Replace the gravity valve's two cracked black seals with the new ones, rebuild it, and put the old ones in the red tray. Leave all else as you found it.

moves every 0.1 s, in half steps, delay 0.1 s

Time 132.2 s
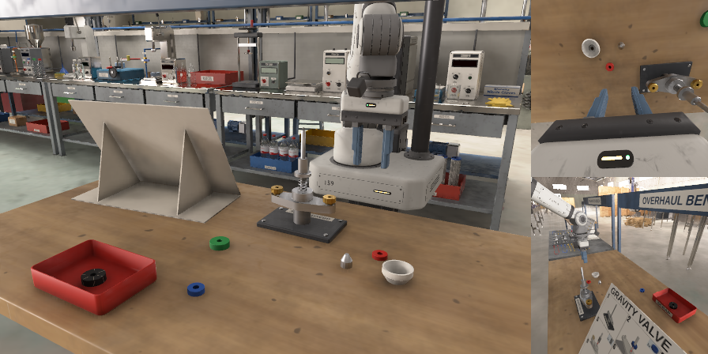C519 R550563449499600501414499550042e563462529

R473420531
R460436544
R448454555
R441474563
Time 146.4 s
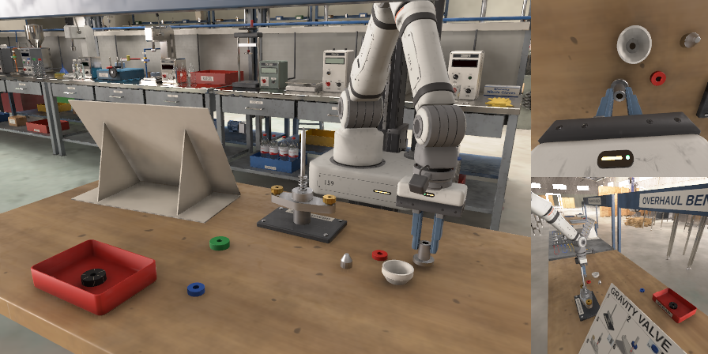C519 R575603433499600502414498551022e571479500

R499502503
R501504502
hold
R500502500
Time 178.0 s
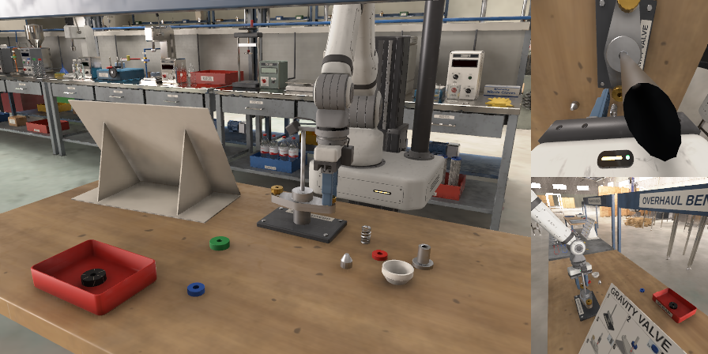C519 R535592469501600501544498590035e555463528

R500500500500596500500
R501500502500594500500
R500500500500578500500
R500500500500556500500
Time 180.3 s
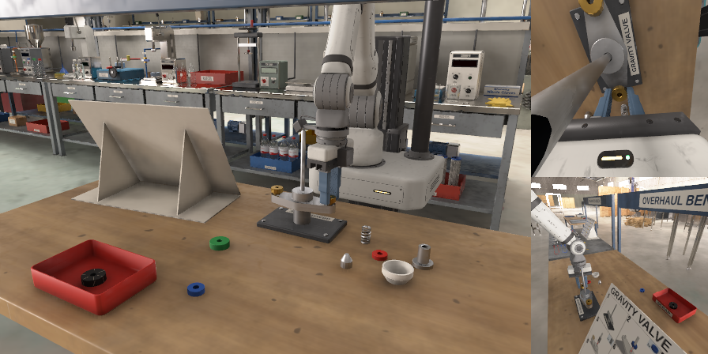C519 R535592469501600501558498582027e555463528

R500498500500404500500
R500498500500406500500
R500498500500422500500
R500498500500444500500
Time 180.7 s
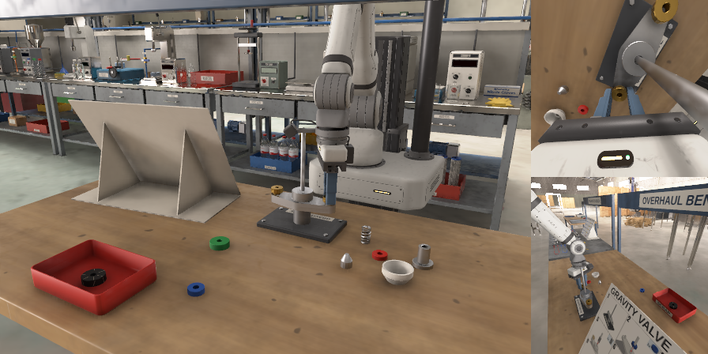C519 R535592470500600502492498600027e555463528

R500498500500470500500
hold
hold
hold
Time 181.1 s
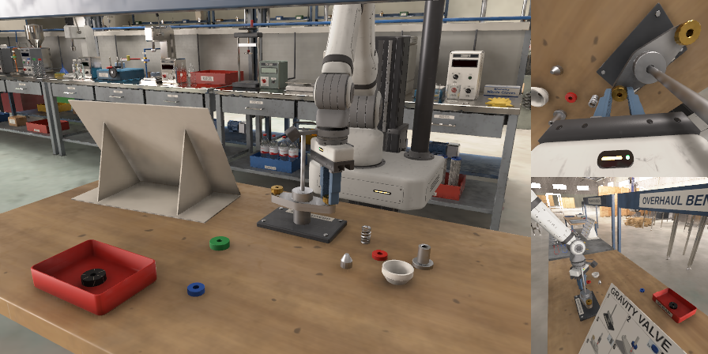C519 R535592470500600502467498594027e555463528

hold
R500498500500500500515
R500498500500500500508
hold
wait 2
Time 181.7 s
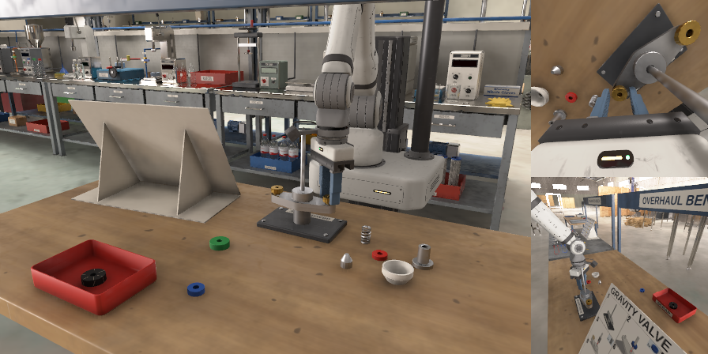C519 R535592470500600502467498594035e555463529

R500500500
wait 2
R500500500500520500500
R500500500500542500500
R500500500500566500500
R500500500500584500500
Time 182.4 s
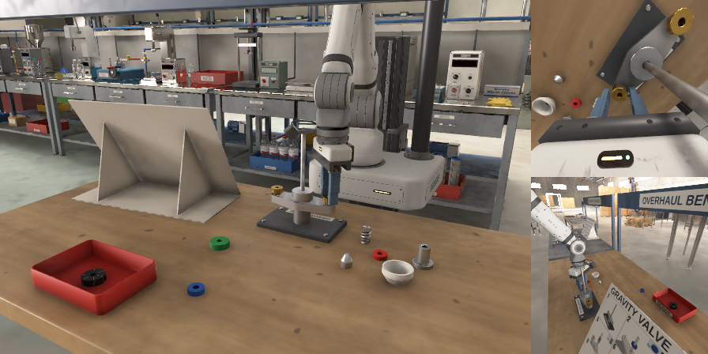C519 R535592470500600502486498599035e555463528

R500500500500594500500
R500500500500596500500
R500500500498596501500
R500500500498596501500
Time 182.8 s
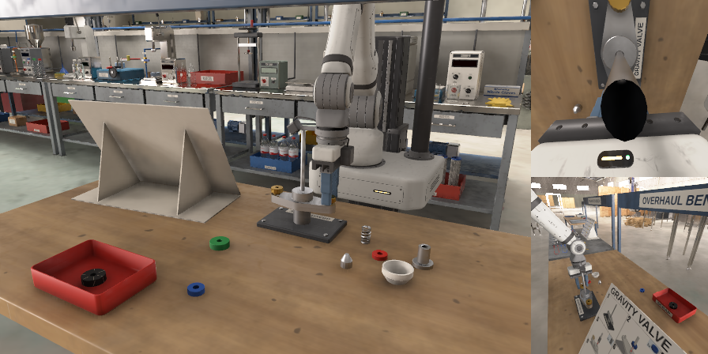C519 R535592469501600501551498586035e555463528

R501500502500596500500
R500500500500594500500
R500500500500578500500
R500500500500556500500
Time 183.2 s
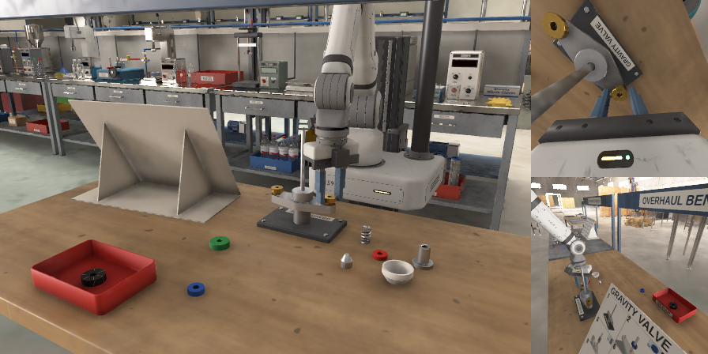C519 R534592469501600500594499535035e555463528

R500500500500530500500
hold
hold
R500500500500500500500
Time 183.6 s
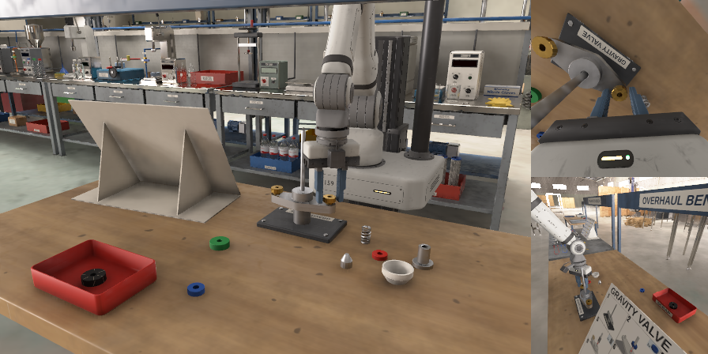C519 R534592469501600500599499516035e555463528

R500500500500500500465
hold
hold
hold
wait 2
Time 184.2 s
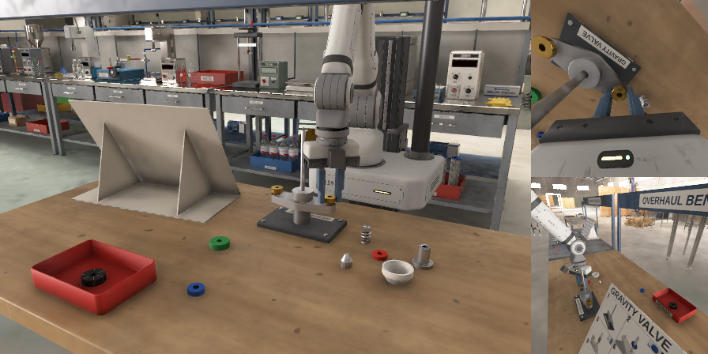C519 R534592469501600500599499516027e555463528

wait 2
R500498500500480500500
R501498502500458500500
R500498500500434500500
R500498500500416500500
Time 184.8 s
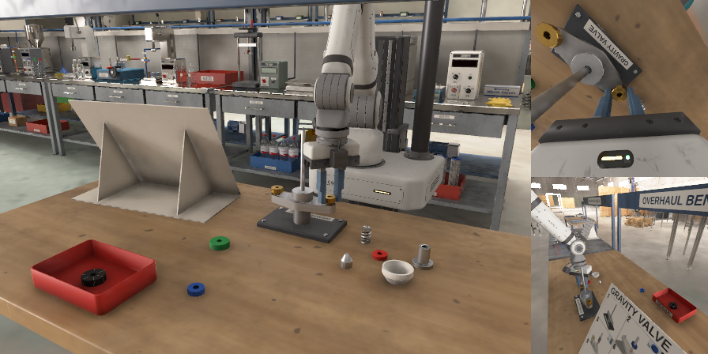C519 R534592469501600500593499536027e555463528

R500498500500406500500
R498498501500404500500
R498496501500404500500
R498496501500404500500
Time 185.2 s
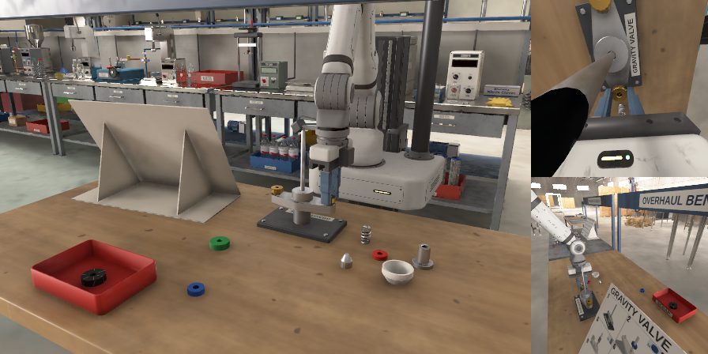C519 R535592469501600501551499586027e555463528

R498496501500402500500
R498496501500406500500
R498496501500424500500
R497496499500444500500
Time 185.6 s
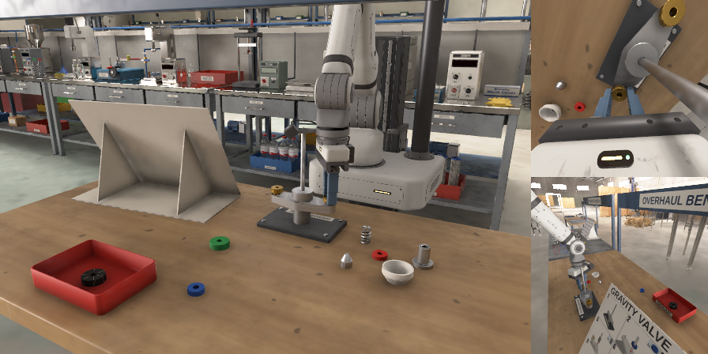C519 R535592470500600501485499599027e555463529

R499496498500468500500
hold
hold
hold
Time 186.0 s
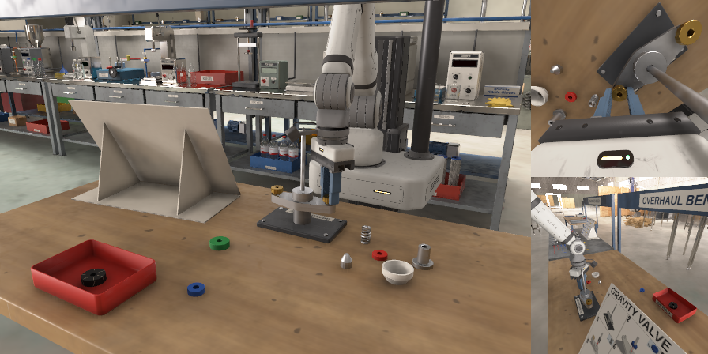C519 R535592470500600501466499594027e555463529

hold
R499496498500502500514
R499496498500502500508
hold
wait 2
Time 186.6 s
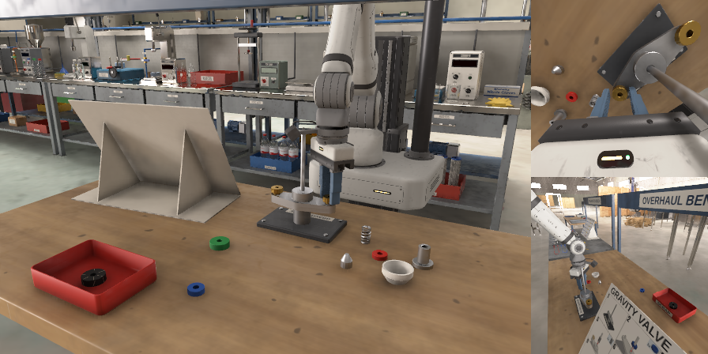C519 R535592470500600501467499594035e555463529

hold
R500500500500520500500
R500500500500542500500
R498500501500566500500
R499500503500584500500
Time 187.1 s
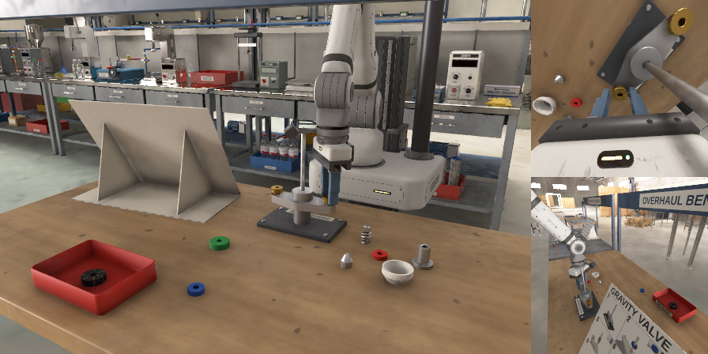C519 R535592470500600501486499599035e555463529

R501500502500594500500
R500500500500596500500
R500500500500596500500
R500500500500596500500
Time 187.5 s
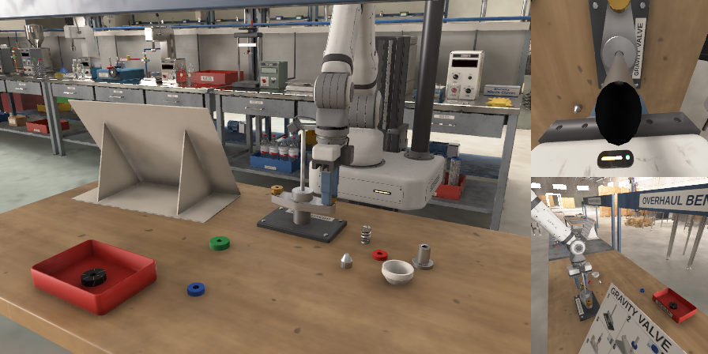C519 R535592469501600501551499586035e555463529

R500500500500596500500
R500500500500594500500
R500500500500578500500
R500500500500556500500
